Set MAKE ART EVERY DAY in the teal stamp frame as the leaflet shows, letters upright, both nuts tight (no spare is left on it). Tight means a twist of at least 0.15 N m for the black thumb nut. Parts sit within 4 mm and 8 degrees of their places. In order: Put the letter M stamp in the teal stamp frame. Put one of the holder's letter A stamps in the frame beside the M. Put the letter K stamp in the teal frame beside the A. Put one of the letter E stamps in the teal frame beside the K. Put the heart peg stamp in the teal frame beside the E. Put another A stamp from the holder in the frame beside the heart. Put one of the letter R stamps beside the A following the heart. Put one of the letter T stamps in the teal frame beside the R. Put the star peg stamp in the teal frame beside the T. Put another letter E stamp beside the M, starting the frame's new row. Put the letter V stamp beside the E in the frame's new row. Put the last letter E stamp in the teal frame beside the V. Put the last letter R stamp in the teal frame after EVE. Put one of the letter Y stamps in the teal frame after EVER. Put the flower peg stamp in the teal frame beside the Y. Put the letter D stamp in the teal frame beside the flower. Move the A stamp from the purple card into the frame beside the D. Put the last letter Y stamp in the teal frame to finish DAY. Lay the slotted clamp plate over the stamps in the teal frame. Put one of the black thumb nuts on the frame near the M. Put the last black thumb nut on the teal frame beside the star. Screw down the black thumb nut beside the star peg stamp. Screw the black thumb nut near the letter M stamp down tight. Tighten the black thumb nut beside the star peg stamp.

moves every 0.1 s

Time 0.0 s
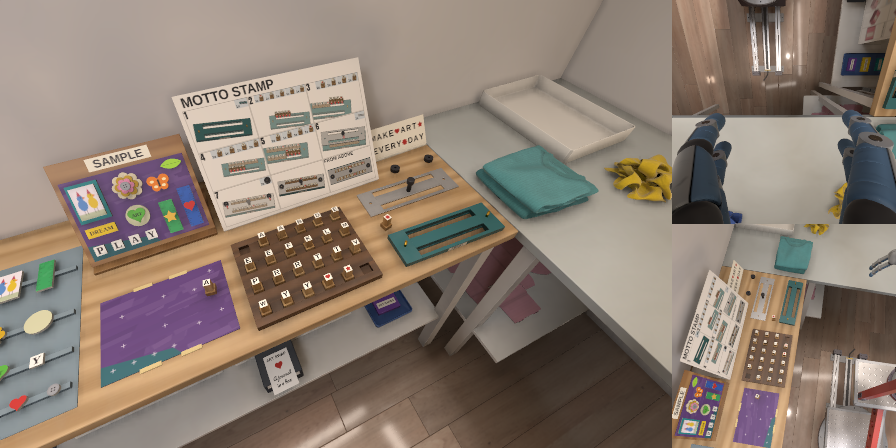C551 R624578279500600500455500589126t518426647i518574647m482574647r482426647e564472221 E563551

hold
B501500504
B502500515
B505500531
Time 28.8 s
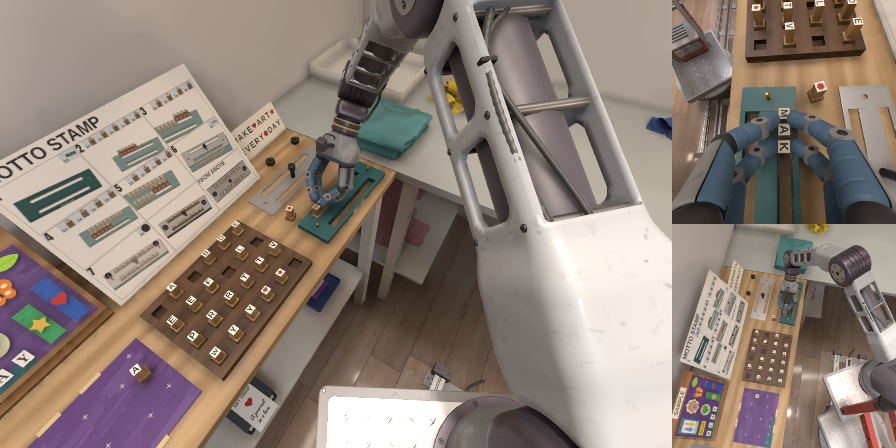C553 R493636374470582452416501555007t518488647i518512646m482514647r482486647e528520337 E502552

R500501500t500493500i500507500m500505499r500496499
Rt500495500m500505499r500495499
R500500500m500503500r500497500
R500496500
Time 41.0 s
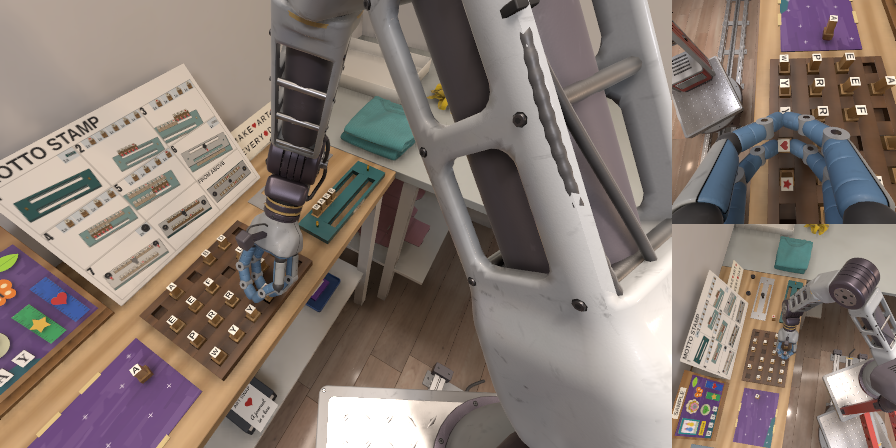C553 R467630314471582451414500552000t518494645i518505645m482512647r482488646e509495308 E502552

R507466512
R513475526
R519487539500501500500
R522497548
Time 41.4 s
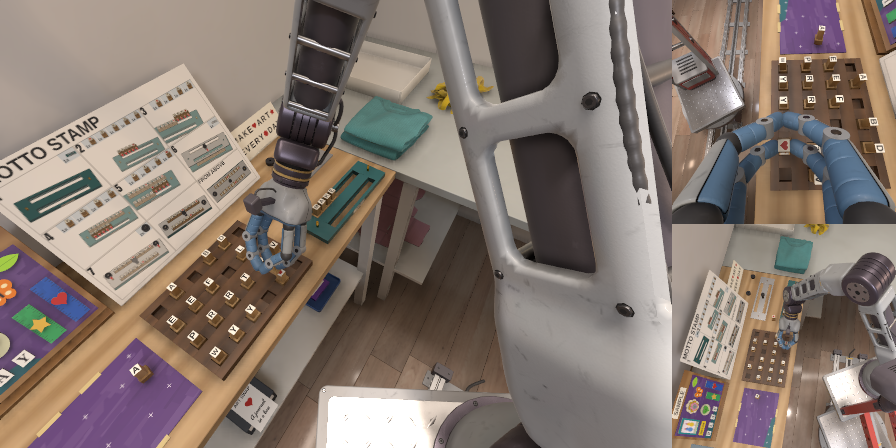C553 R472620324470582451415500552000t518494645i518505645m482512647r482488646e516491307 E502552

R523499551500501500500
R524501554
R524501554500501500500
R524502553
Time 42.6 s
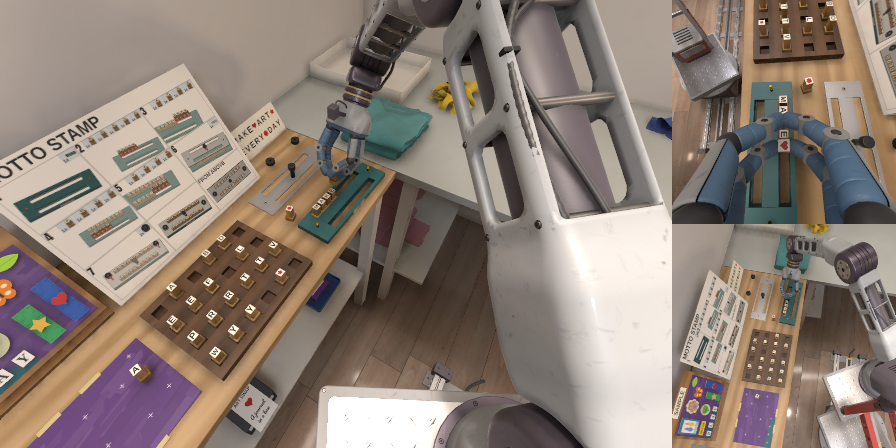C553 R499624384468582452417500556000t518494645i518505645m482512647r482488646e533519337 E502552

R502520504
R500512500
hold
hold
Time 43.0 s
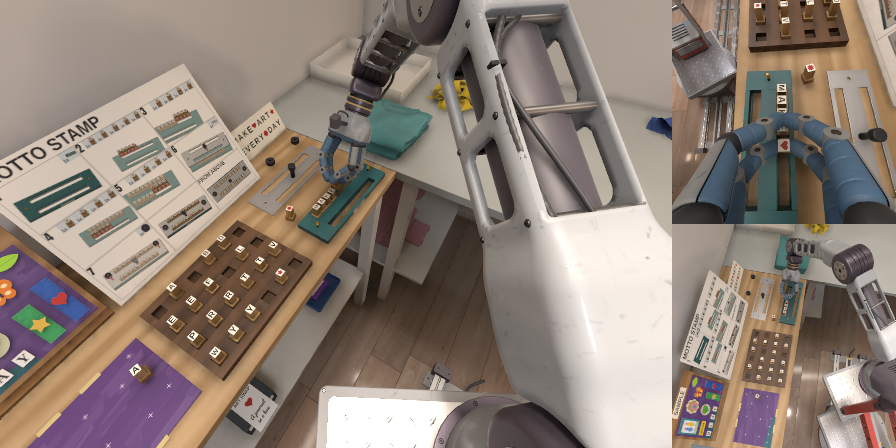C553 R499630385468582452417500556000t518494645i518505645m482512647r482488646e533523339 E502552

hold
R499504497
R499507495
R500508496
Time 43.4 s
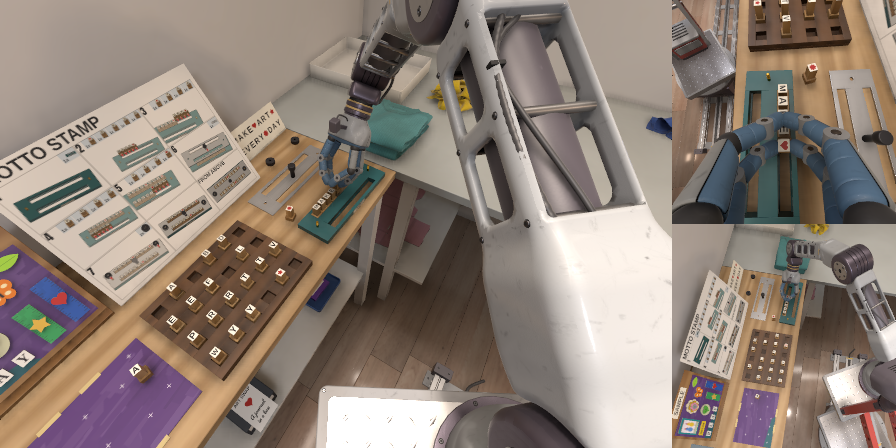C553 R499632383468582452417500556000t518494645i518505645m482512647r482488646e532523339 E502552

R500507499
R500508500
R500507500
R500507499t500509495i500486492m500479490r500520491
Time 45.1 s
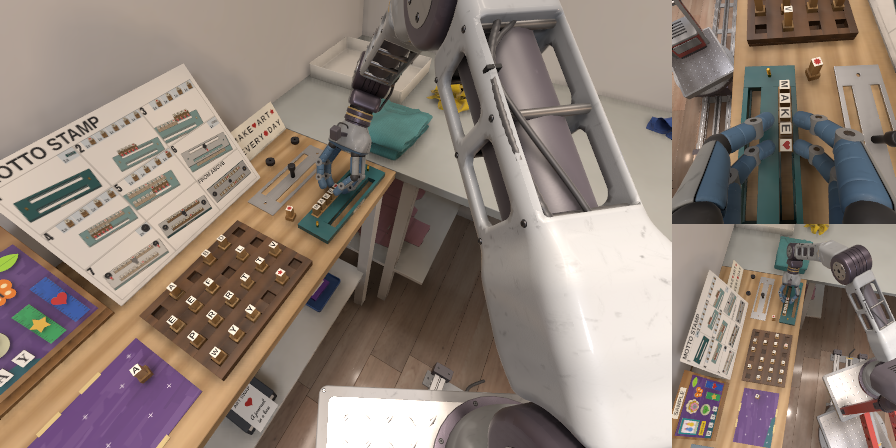C553 R499635383468582453417500556020t518482647i518518647m482519646r482481646e532524340 E502552

R498472499r500498500
R492473494
R484481486m500501500
R473491476
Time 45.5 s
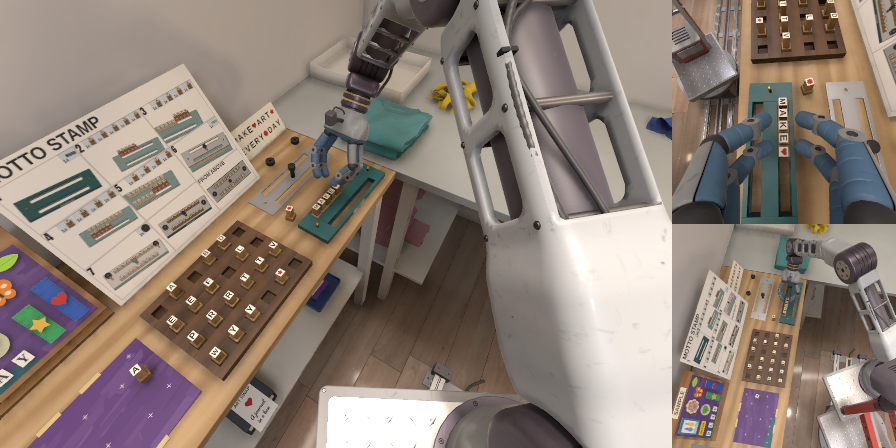C553 R496625380468582453417500556025t518479647i518521647m482521647r482479646e531517335 E502552

R465498468
R460501464499499500500
R459499464
R457500464500499500500
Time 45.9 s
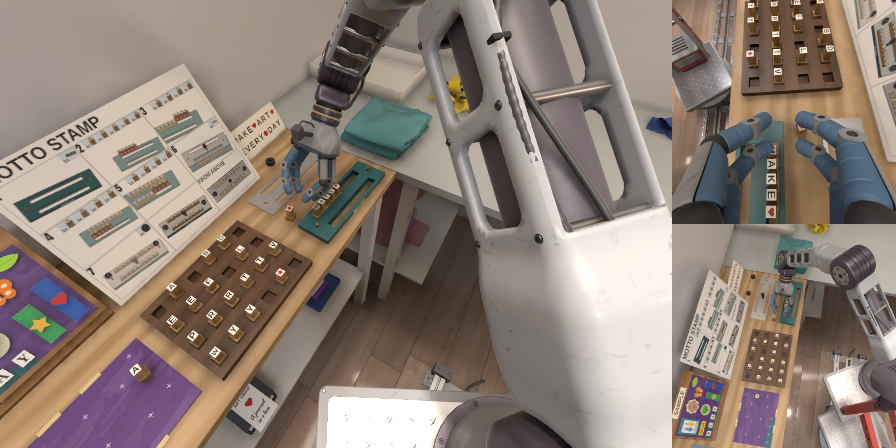C553 R480624366468582452417500555026t518479647i518521647m482521647r482479646e522510329 E502552

R455500464
R455502462500499500500
R457501461500499500500
R457503461
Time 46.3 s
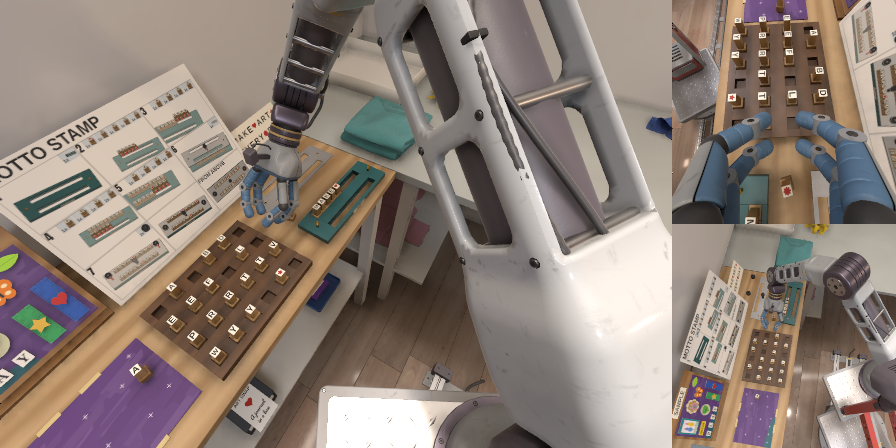C553 R462625350469582452416500554026t518479647i518521647m482521647r482479646e511506321 E502552

R456503463500499500500
R456504465
R458503465500499501500
R459502464
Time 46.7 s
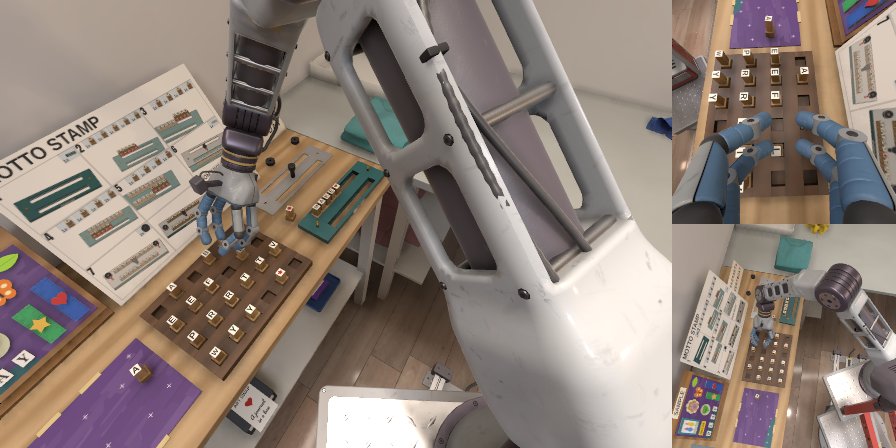C553 R444626335470582451415500553026t518479647i518521647m482521647r482479646e500505313 E502552

R458501463
R460500464500499500500
R463500468
R471499476
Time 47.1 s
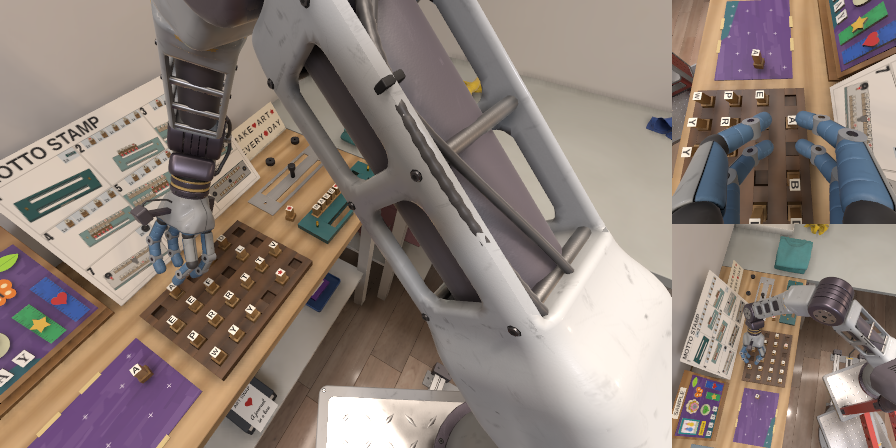C553 R427626320471582451414500552026t518479647i518521647m482521647r482479646e490505305 E502552

R480500484
R490500492
hold
R500499500
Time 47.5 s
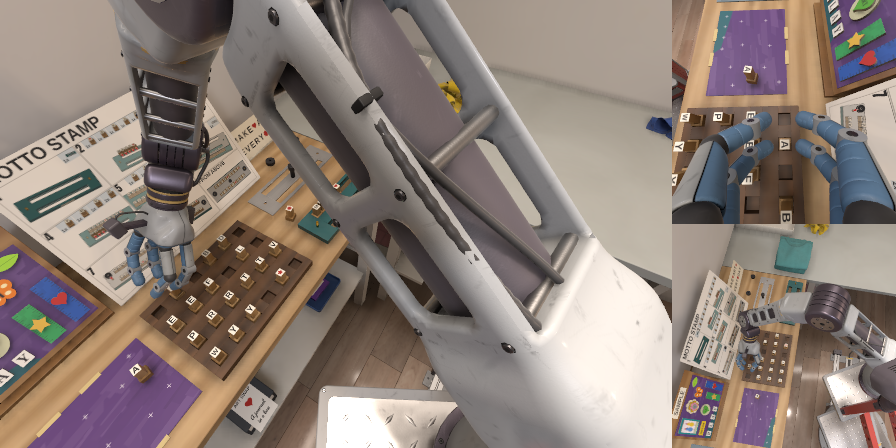C553 R422626315471582451414500552026t518479647i518521647m482521647r482479646e487505302 E502552

hold
hold
hold
R500506500500499500500
R500512500
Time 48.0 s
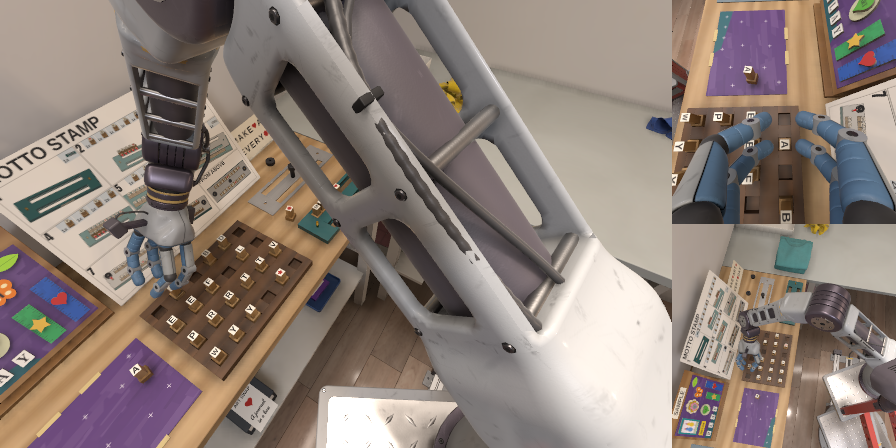C553 R422627315471582451414500551026t518479647i518521647m482521647r482479646e487506303 E502552

R500515500
R500515500t500502500i500498500m500497500r500501500
R500514501t500505500i500495500m500494500r500505500
R500511501t500505500
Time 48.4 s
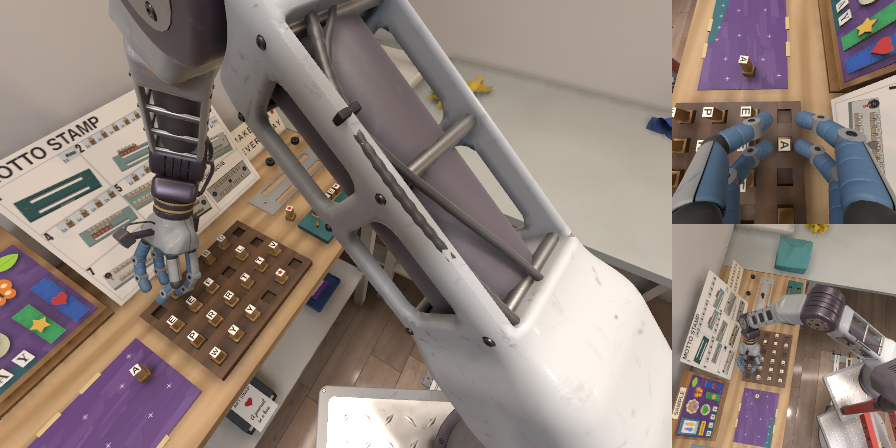C553 R422633315471582451414500551022t518481647i518519647m482519647r482480646e485510305 E502552

R500506500t500505500i500495500m500494500r500505500
Rt500505500i500495500m500494500r500505500
Rt500505500i500495500m500494500r500505500
Rt500505500i500495500m500494500r500505500
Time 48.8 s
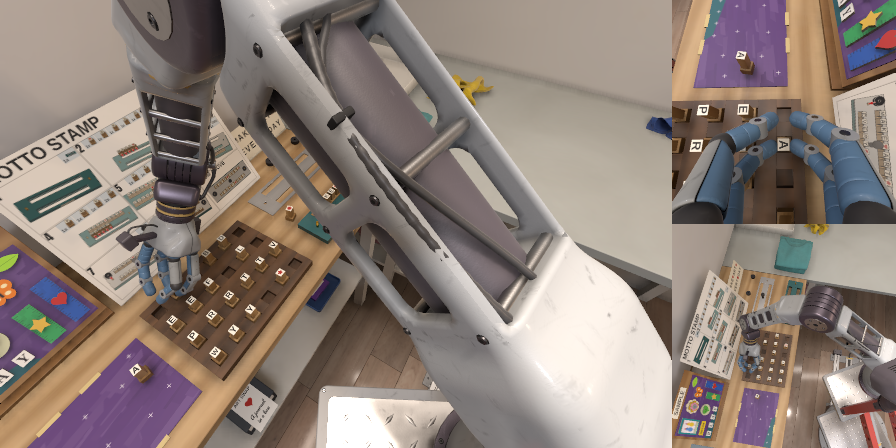C553 R422635315471582451414500551010t518488647i518513647m482513647r482485647e484511305 E502552

Rt500505500i500495500m500499499r500500499
Rt500505500i500495500r500500499
Rt500505500i500495500
Ri500495500
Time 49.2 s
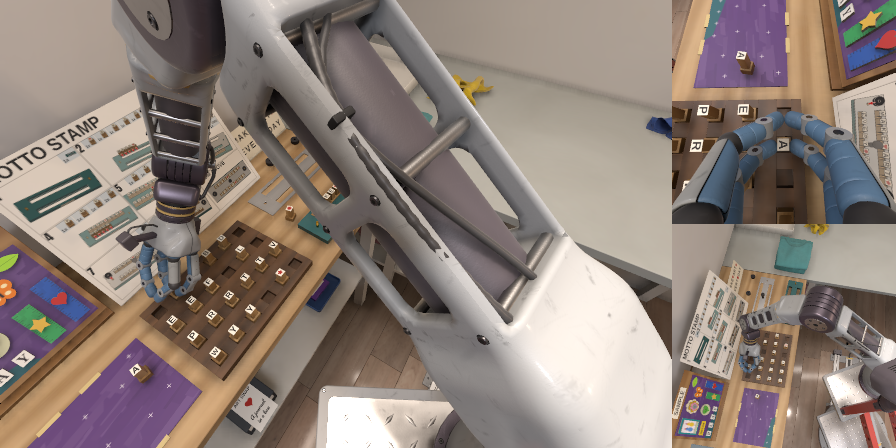C553 R422635315471582451414500551000t518494647i518508647m482513647r482485647e484511305 E502552

Rt500504498i500494497m500492497r500507498
Rt500509494i500486492m500483493r500515494
R500498500t500515491i500479487m500476488r500523489
R501489500t500515491i500478487m500475487r500524488
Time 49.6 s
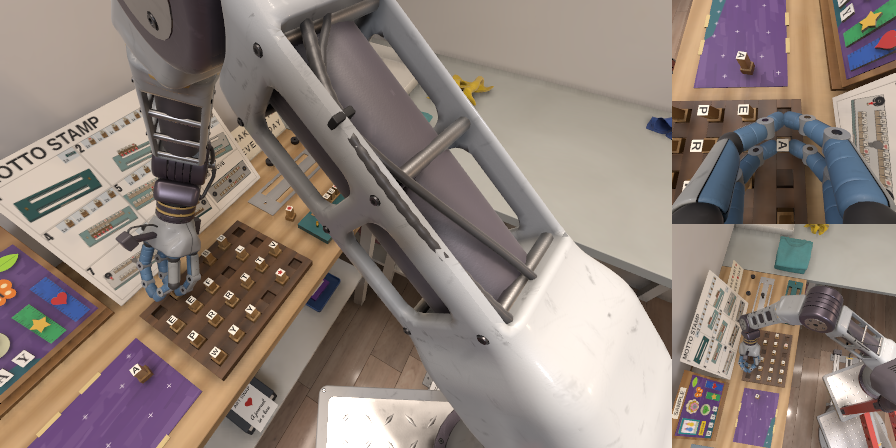C553 R422634315471582451414500551000t518495646i518506646m482511646r482486646e485510305 E502552

R502479500
R504470503m500476488
R508467508
R519475517
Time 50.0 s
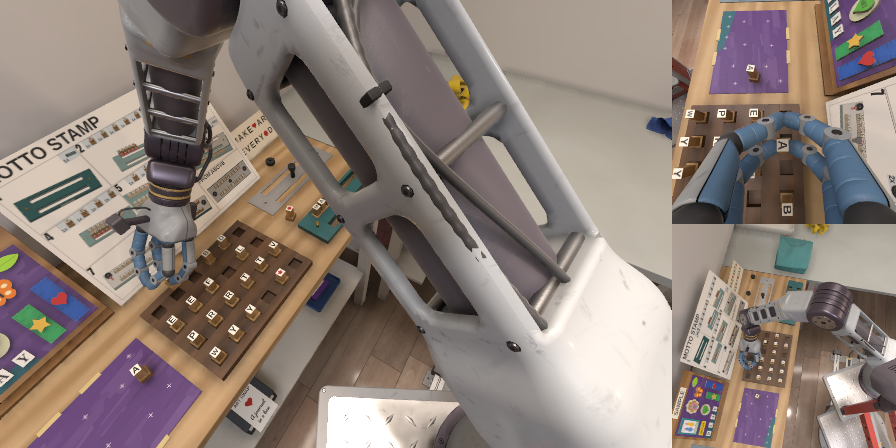C553 R423623317471582451414500551000t518496645i518506645m482510646r482486646e489503302 E502552

R530487526
R538496533499501500500
R541498536
R542501538500501500500
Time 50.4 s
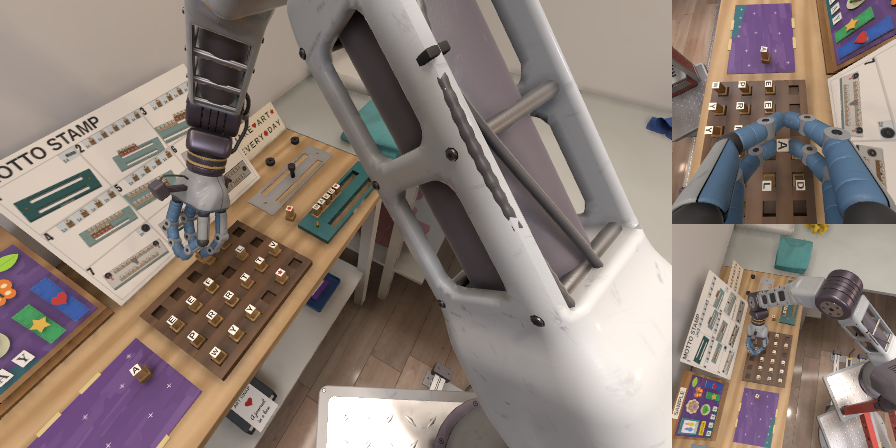C553 R438620329470582451415500552000t518496645i518506645m482510646r482486646e498501308 E502552

R541501538
R542502537
R543502536500501499500
R542501536
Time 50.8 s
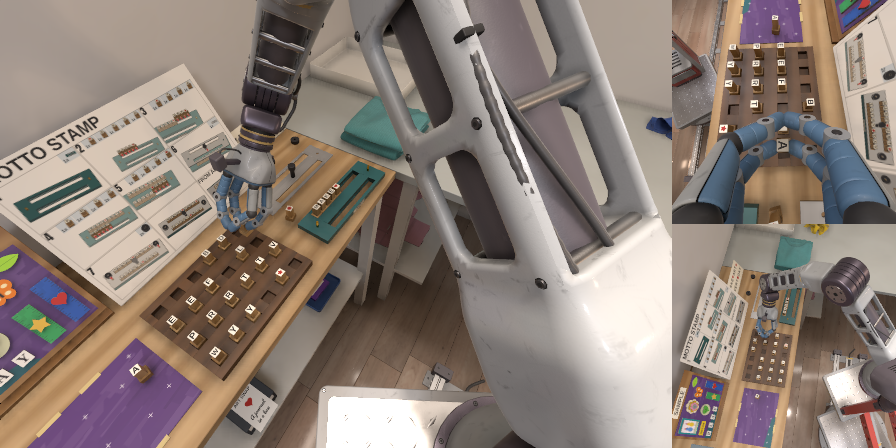C553 R455620345469582451415500553000t518496645i518506645m482510646r482486646e508503317 E502552

R540499536
R539498537500501500500
R539499538
R540501538
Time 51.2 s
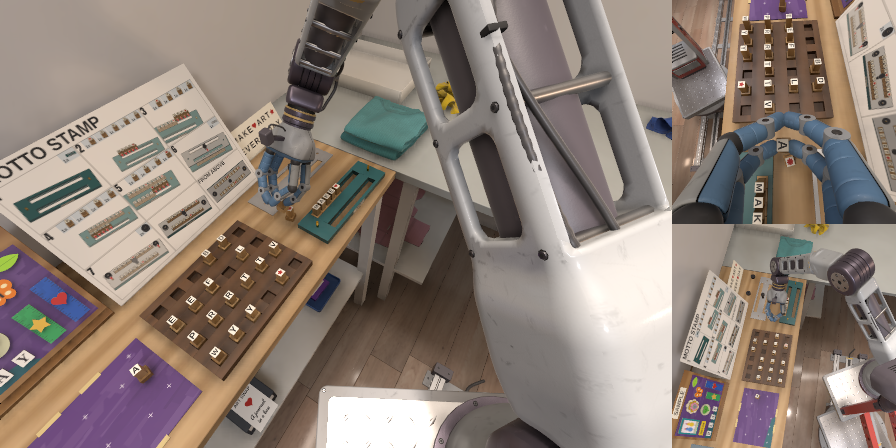C553 R472620361469582452416500554000t518496645i518506645m482510646r482486646e518507325 E502552

R541501538
R541500538500501500500
R541498537
R539500536
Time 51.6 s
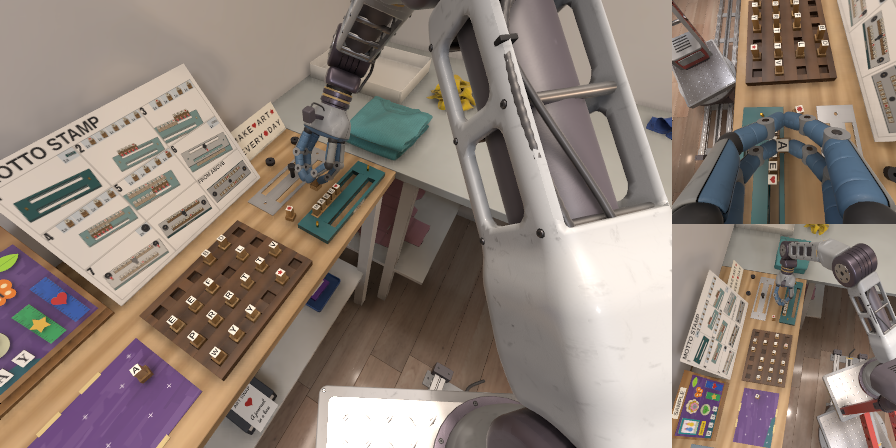C553 R489620377468582452417500555000t518496645i518506645m482510646r482486646e528513332 E502552

R536505533
R527514524500501499500
R518521514
R508523506
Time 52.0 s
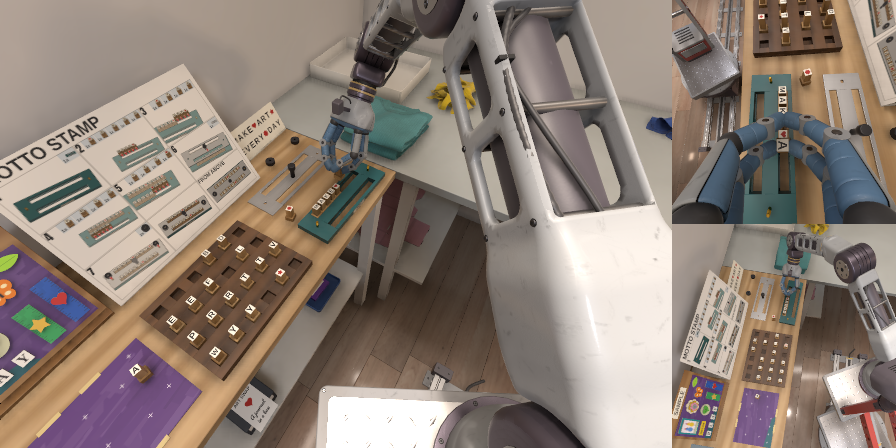C553 R501624387468582452417501556000t518496645i518506645m482510646r482486646e534522339 E502552

R504521502501500500500
R501512500
hold
hold
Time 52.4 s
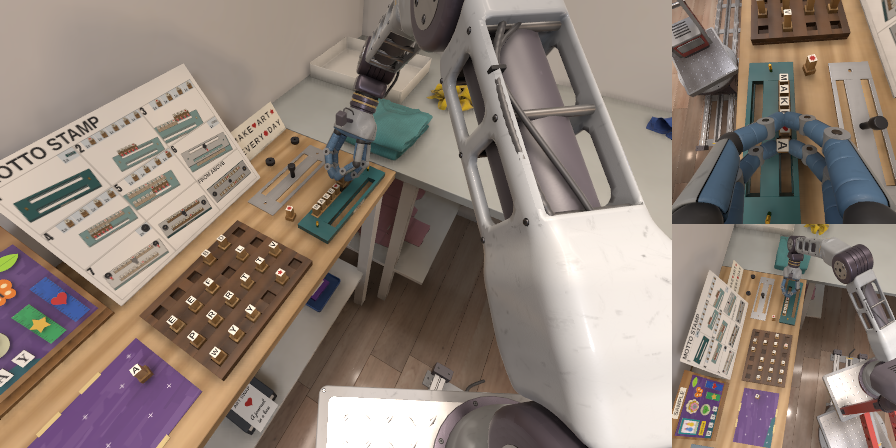C553 R502630388468582452417500556000t518496645i518506645m482510646r482486646e534525341 E502552

R497503500499499500500
R496506501
R497508501
R500507501
